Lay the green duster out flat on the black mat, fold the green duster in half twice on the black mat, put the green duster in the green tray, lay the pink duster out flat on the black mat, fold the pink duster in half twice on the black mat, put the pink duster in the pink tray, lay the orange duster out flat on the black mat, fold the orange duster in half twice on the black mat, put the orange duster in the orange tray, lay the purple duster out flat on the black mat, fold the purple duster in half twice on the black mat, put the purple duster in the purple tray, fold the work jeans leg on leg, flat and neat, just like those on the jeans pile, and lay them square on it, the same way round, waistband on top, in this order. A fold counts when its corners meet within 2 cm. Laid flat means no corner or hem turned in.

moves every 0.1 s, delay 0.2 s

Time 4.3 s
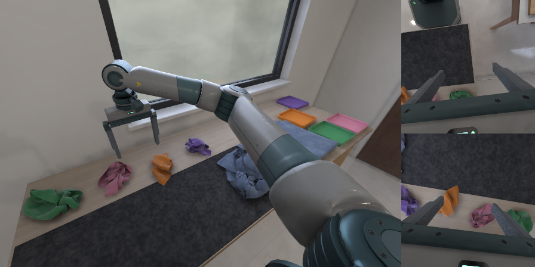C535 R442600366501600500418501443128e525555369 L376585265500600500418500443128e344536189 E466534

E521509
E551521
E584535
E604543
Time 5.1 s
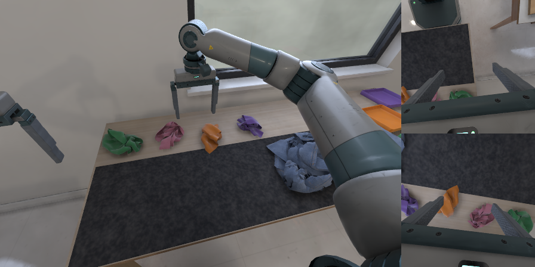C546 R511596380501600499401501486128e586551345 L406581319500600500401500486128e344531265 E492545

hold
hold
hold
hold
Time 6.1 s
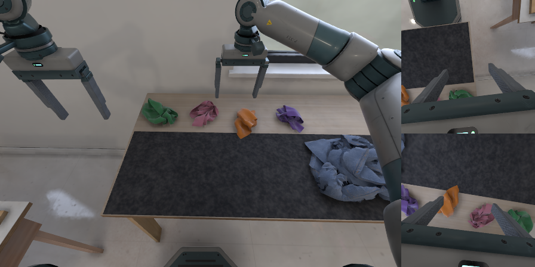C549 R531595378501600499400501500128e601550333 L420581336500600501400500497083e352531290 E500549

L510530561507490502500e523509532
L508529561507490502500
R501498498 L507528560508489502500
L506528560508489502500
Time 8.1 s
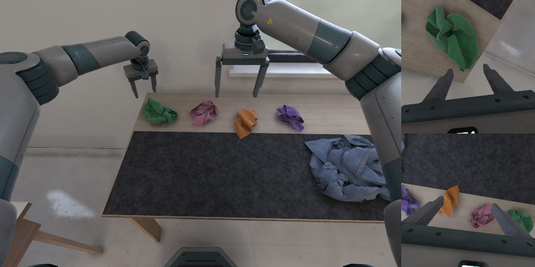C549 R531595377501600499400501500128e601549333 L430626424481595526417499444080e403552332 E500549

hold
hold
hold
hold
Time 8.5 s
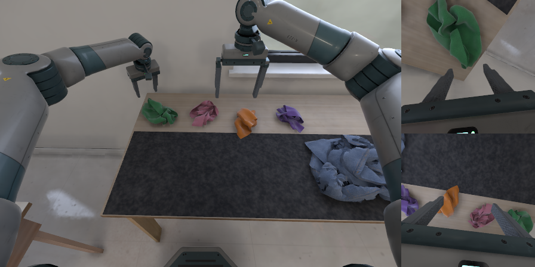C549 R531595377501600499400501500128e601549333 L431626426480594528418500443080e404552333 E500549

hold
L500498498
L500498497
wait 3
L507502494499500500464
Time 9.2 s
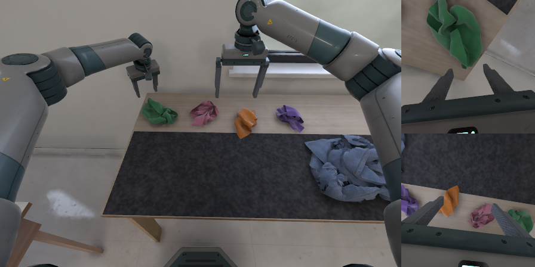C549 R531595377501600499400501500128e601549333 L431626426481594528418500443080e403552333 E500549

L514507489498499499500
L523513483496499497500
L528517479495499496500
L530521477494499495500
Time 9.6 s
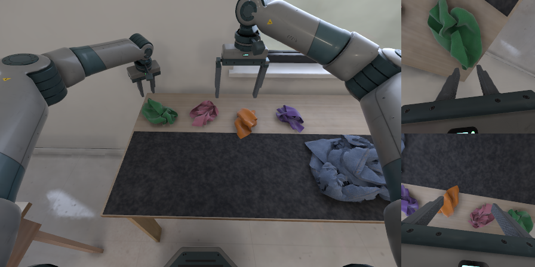C549 R531595377501600499400501500128e601549333 L433628425481594527418499443044e404553333 E500549

L530525478493498495500
L525531481492498495500
L519538484492498495500e519523504
L512541489
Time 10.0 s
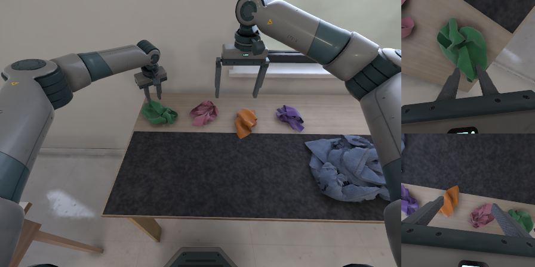C549 R531595377501600499400501500128e601549333 L442635418485597520419500442044e407558334 E500549

L507542493
L503534496
L500525498500500499500
L499514499
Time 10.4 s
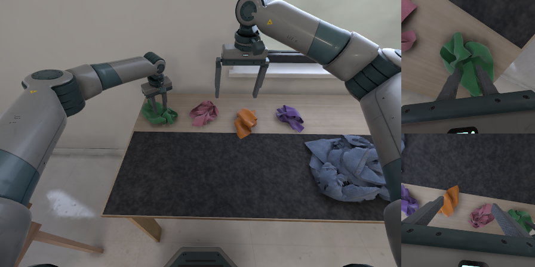C549 R531595377501600499400501500128e601549333 L446648415489598514419499441044e410565334 E500549

hold
hold
L500500499
hold
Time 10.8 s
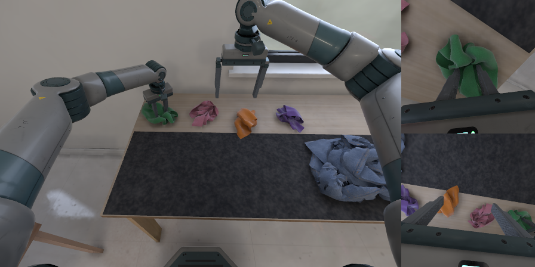C549 R531595377501600499400501500128e601549333 L446653415490598514419500441044e411567334 E500549

hold
hold
hold
hold
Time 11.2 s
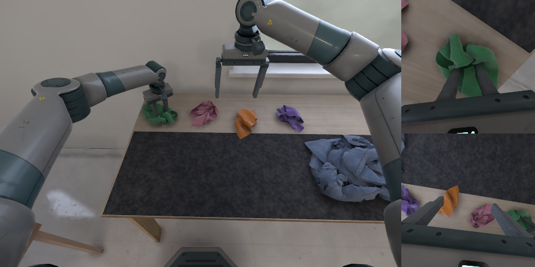C549 R531595377501600499400501500128e601549333 L446653415490598514419500441044e411567334 E500549

L500499499500500500460
L500499499500500500460
L500499499500500500460
L500499498500500500493
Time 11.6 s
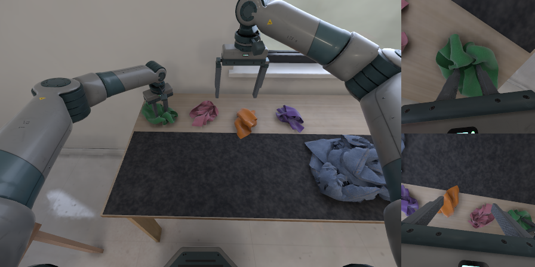C549 R531595377501600499400501500128e601549333 L446653415490598514419500441014e411567334 E500549

L500498498500500500495
hold
hold
hold
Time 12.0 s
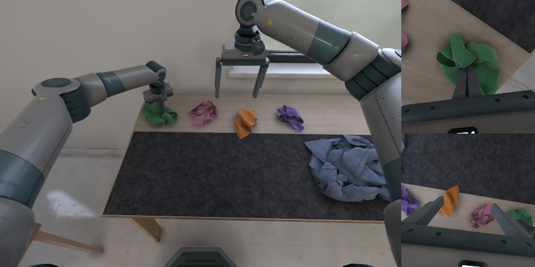C549 R531595377501600499400501500128e601549333 L446653415490598514419500441002e411567334 E500549

L500499499
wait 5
L501487497
L501475496
L501458494e493476501
L501447491
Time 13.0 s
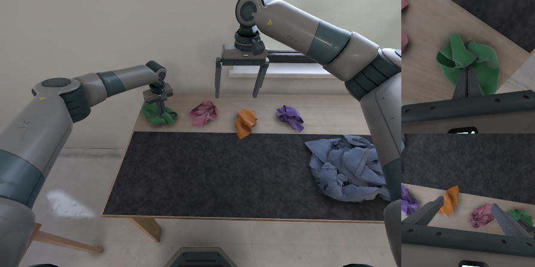C549 R531595377501600499400501500128e601549333 L446652415490598514419500441002e410566334 E500549

L502440488
L503437485
L504436481501504501500
L504436478503508502500e481464493
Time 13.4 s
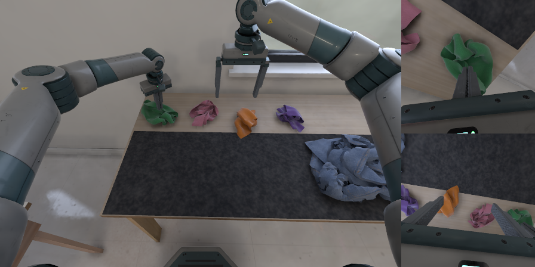C549 R531594377501600499400501500128e601549333 L447635413490598515419500441002e405555333 E500549

L507438474504511503500
L509441470504512502500
L510445467504512502500
L511448465504513502500
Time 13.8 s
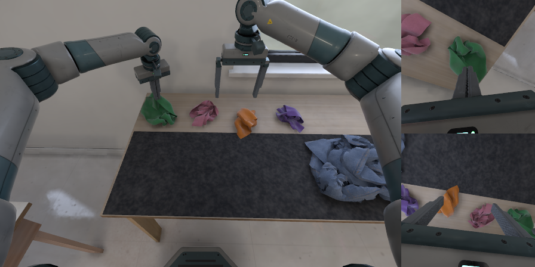C549 R531595377500600499400500500128e601550333 L449616406489598519415501447002e398545330 E500549

L513450463504513503500e485471489
L516451462505513503500
L517453460505512503500
L518454459505513502500
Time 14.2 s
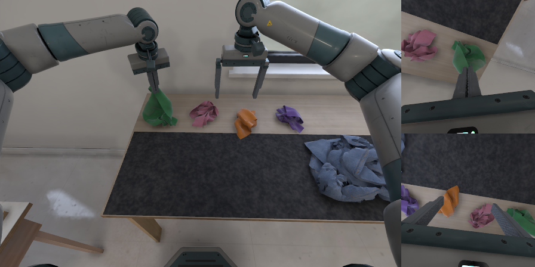C549 R531595377501600499400501500128e601550333 L452600396490596526408501460002e391536326 E500549

L519453458504514502500
L520453457504516502500e495473489
L523454456504517501500
L525456455504519501500
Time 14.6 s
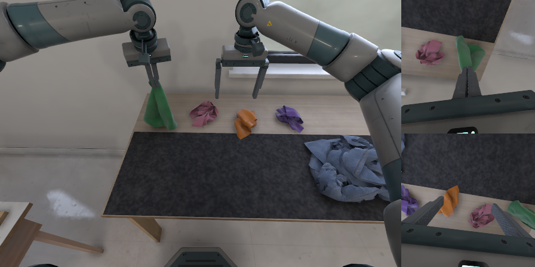C549 R531596377500600499400500500128e601550333 L458586384491594533404500473002e388527323 E500549

L526458453503520500500
L526460452503521500500
L527463450503521500500
L528467451503520500500
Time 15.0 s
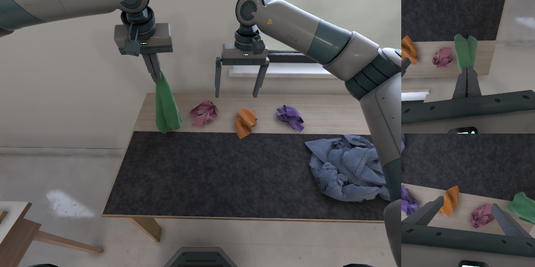C549 R531594378501600499400501500128e601549333 L466571370497592538400500493002e387519319 E500549

L524473458503517500500e503482495
L518480467502513500500
L511487479
hold
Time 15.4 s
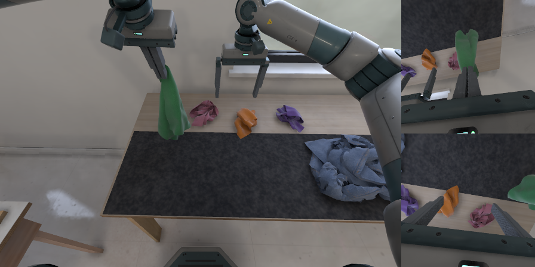C549 R531595378501600499400501500128e601549333 L473562356505591542401500513002e387513317 E500549

hold
hold
L500499498
hold
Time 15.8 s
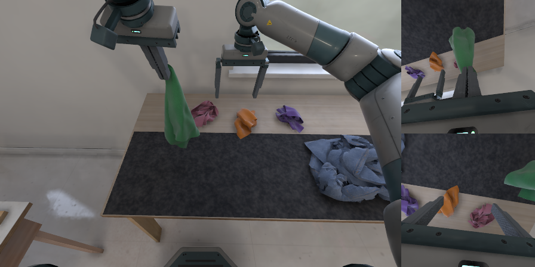C549 R531595378501600499400501500128e601550333 L475560352507591542402500518002e387512317 E500549

hold
hold
hold
hold
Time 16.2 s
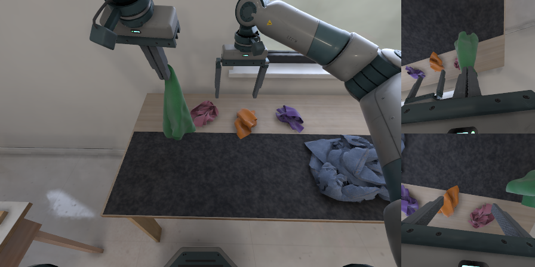C549 R531595378501600499400501500128e601550333 L475560352507591542402500518002e387512317 E500549

hold
hold
hold
hold
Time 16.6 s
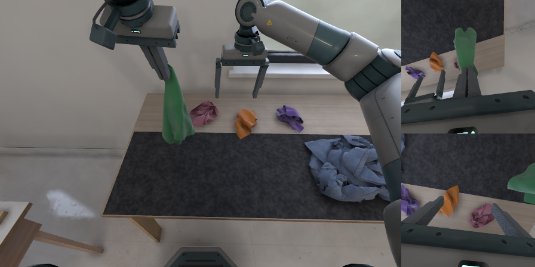C549 R531595378501600499400501500128e601550333 L475560352507591542402500518002e387512317 E500549

hold
hold
hold
hold
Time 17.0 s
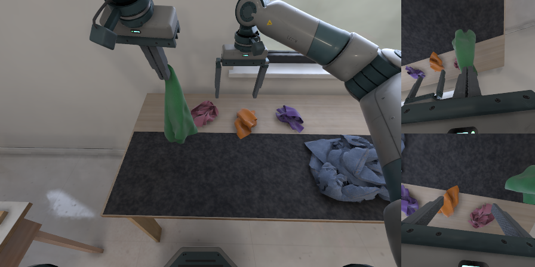C549 R531595378501600499400501500128e601550333 L475560352507591542402500518002e387512317 E500549

hold
hold
hold
hold
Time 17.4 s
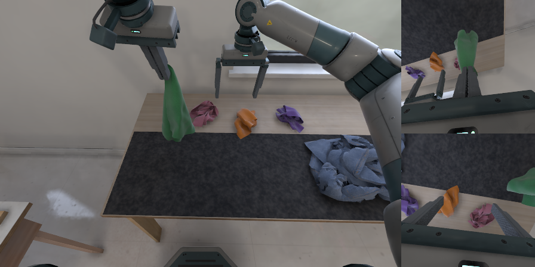C549 R531595378501600499400501500128e601550333 L475560352507591542402500518002e387512317 E500549

hold
hold
hold
hold
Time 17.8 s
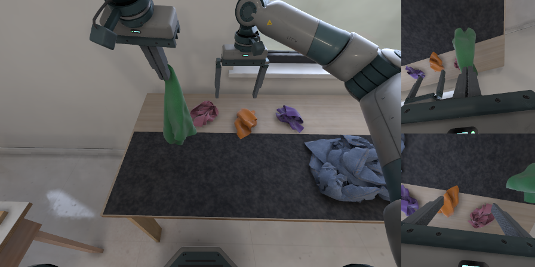C549 R531595378501600499400501500128e601550333 L475560352507591542402500518002e387512317 E500549

hold
hold
hold
hold
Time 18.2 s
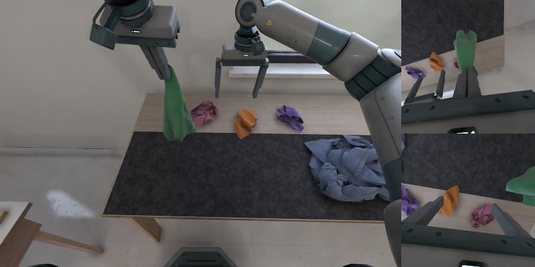C549 R531595378501600499400501500128e601550333 L475560352507591542402500518002e387512317 E500549

hold
hold
hold
hold
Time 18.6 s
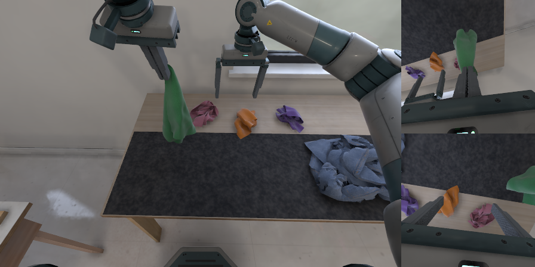C549 R531595378501600499400501500128e601550333 L475560352507591542402500518002e387512317 E500549

hold
hold
hold
hold
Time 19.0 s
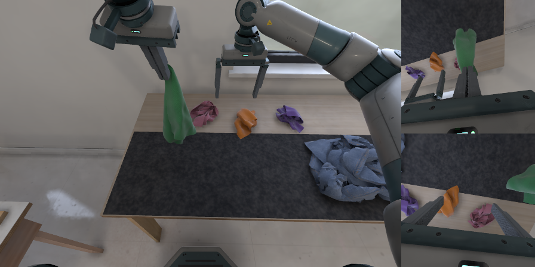C549 R531595378501600499400501500128e601550333 L475560352507591542402500518002e387512317 E500549

hold
hold
R501499498500501500460 L500499499500501500500
R503500496498504501460e502497499 L501498499500503500500
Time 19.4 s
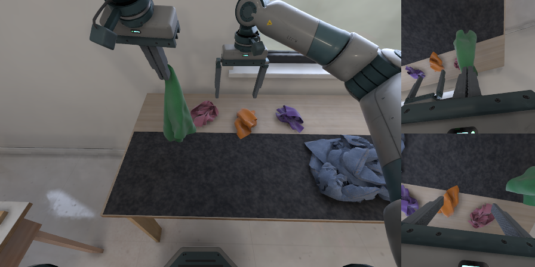C549 R531595378501600499400501500128e601550333 L475560352507591542402500518002e387512317 E500549

R507501494496508502460e507490497 L501498498500506501500
R510503491493513504475e513488494 L501497498500509501500
R513503489491517505500e515488493 L501496497500511501500
R515504488489519505500 L501497497499513501500
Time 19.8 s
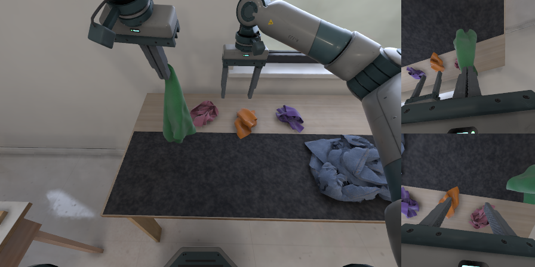C549 R532596377499600497400500505072e603547332 L475560352509591541402499522002e387512316 E500549

R514504487489520506500 L501497498499513501500
R513504487488520506500 L501497498499514500500
R512505486488520506500 L501498498499514500500
R510505487488521506500 L501497497499514500500
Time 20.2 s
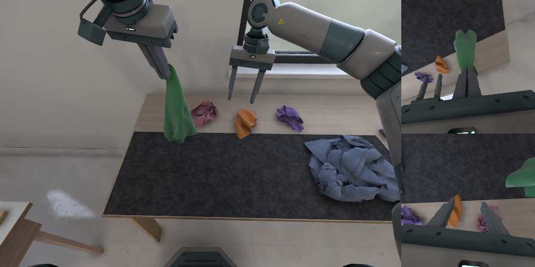C549 R537597374492599486403496525070e609547329 L476559352513591539406499534002e384514316 E500549

R508504487488521505500 L501497497499514501500
R507504487488521505500 L501497497500514501500
R506504486488520505500 L501498497500514501500
R505505486489520506500 L502498498499514501500
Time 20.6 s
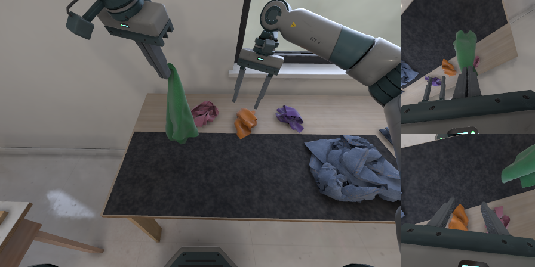C549 R540599370482596477412495547070e614551327 L476558351518592536413499548002e382517315 E500549

R503505487489520506500 L502498498499513501500
R501505487489521506500 L502498498499514501500
R500504488488521506500e516511488 L501499497499514500500
R497504487489519509500 L500498497499514500500
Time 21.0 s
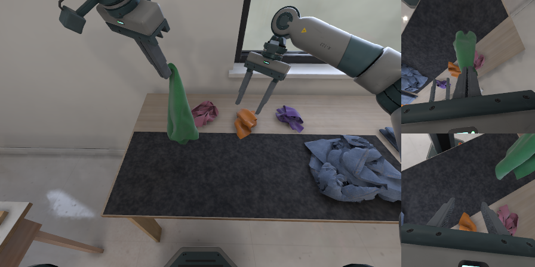C549 R541601366470591470425497566070e620555323 L476558351522592532421498561002e381519316 E500549

R496504488491518512500 L500498497500514500500
R494504488493517515500e524526479 L501498497500514501500
R494504489494517516500 L501499497500514501500
R494503490494517517500 L501499498499513501500
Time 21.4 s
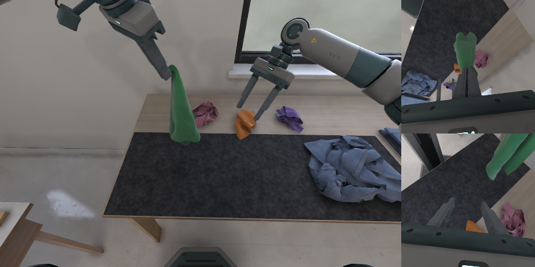C549 R541604363455584468440499580070e627561318 L477559351527592527431499572002e380522316 E500549

R494503490494517517500 L501498498499513501500
R493503491494517517500 L500498498499514501500
R491503490494516517500 L500498497499514501500
R491504490494516517500 L500499497499514501500
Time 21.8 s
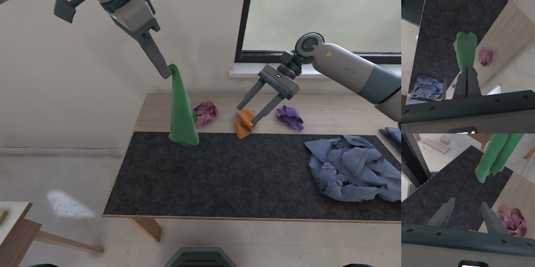C549 R539604360436572473457495590070e635568309 L477558351529593522442499582002e380523316 E500549

R491504491494517517500 L500499497499514501500
R491505491494517517500 L500499497499514500500
R490504491495517517500 L500498497499514500500e502504502
R488504491495517517500 L500498497500514500500
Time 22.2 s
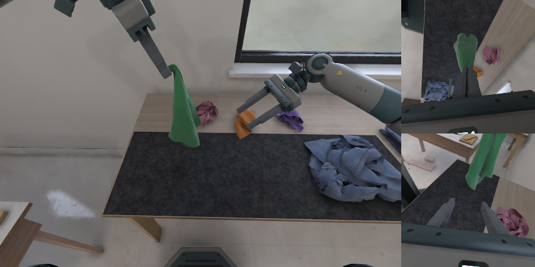C549 R536605358420557482475495597070e642575299 L477557350531594516456499590002e380525317 E500549

R488503492495516517500 L500498497500513501500
R490502493495514514500 L499498498500511501500
R493502495496510511500 L499499498500508501500
L499499498500505500500
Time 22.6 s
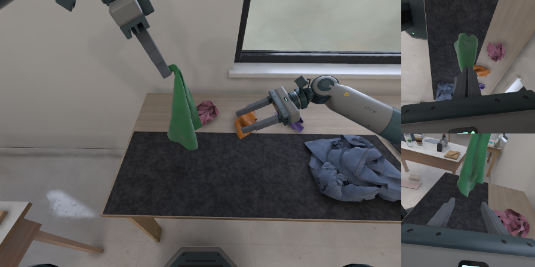C549 R533607355409541495493498600070e647581289 L477557350533594511469499595002e381525318 E500549

R497500498499503504500
hold
hold
hold
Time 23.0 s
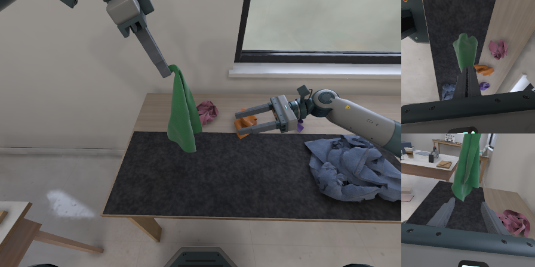C549 R532607355406534500500501600070e648583286 L477557350533594509475499597002e381525318 E500549

hold
hold
hold
hold
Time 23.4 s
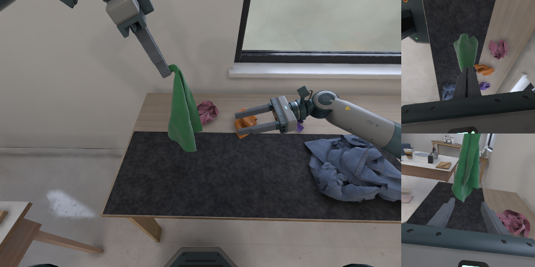C549 R532607355406533500501501600070e648583286 L477556350533594509475499597002e381525318 E500549

R498498498 L498500499
hold
R498498498
hold
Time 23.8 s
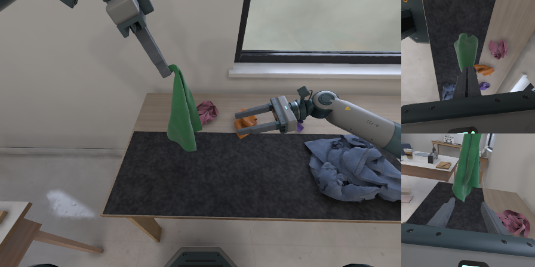C549 R531607354406533500501501600070e648583286 L477557350533594509475499597002e381526318 E500549

hold
hold
hold
hold
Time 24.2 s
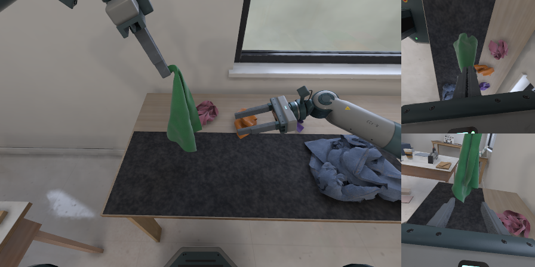C549 R531607354406533500501501600070e648583286 L477557350533594509475499597002e381526318 E500549

hold
hold
hold
hold
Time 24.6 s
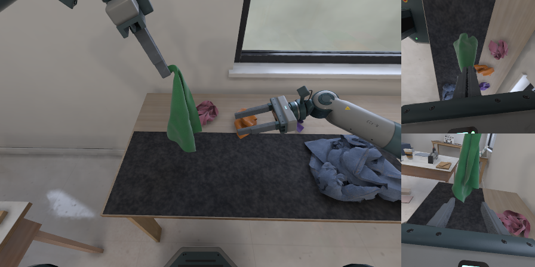C549 R531607354406533500501501600070e648583286 L477557350533594509475499597002e381526318 E500549

R491497497500500501462
R482496496
R469494494500500503500
R461493494500500504500
R456493493500500504500e483509520 L499499499
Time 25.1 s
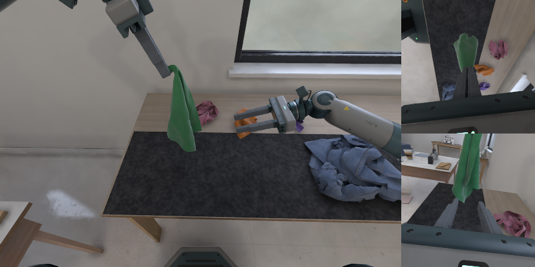C549 R528606354405533500501501600032e647584288 L477557350533594509475499597002e381526318 E500549

R454494493500500505500
R454496494
R454499496500500504500
R454503497
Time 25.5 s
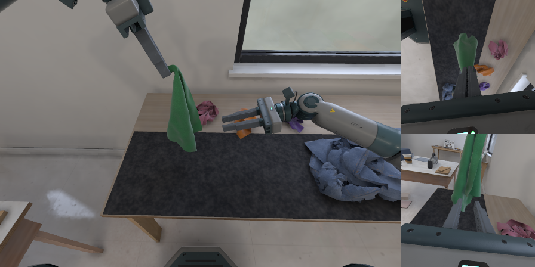C549 R515605352404528500500501600032e642588294 L477557350533594509475499597002e381526318 E500549

R456506498
R463508498e479506521
R472507498
hold
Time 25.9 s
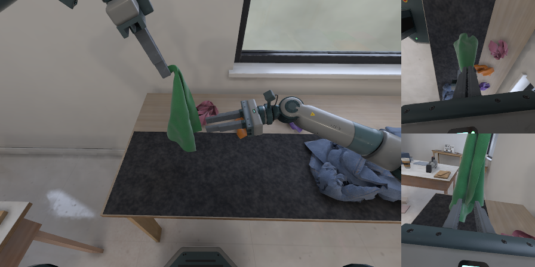C549 R501606351403526500500501600032e634591301 L477557350533594509475499597002e381526318 E500549

R492502498
hold
hold
hold
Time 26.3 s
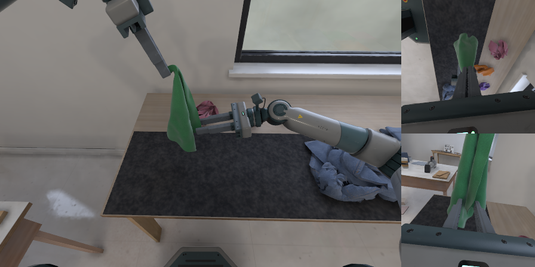C549 R495607351403525500500501600032e632591303 L477557350533594509475500597002e381526318 E500549

R500499499501500500468
hold
hold
hold
